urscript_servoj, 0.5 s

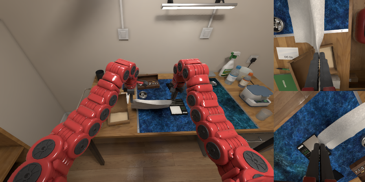R joints 52 27 -31 9 -10 -40 47, 676 -255 949, 8 -2 -100, 68 73 4, 2. L joints 26 29 -28 7 -4 -37 120, 678 9 945, 9 -1 -100, -100 0 -9, 2. Torso joints 634. Camera 168 -4 1506, 73 -3 -69, -4 -100 0
servoj([0.9156, 0.4767, -0.5410, 0.1629, -0.1775, -0.6907, 0.8151]) # right
rq_move(249) # right
servoj([0.4485, 0.5131, -0.4972, 0.1194, -0.0699, -0.6473, 2.0897]) # left
rq_move(248) # left
set_torso([0.634])

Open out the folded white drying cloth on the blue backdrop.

servoj([1.0787, 0.5731, -0.6000, 0.1414, 0.1133, -0.6941, 0.9384]) # right
rq_move(241) # right
servoj([0.5616, 0.5913, -0.5481, 0.1176, 0.1542, -0.6752, 2.1841]) # left
rq_move(255) # left
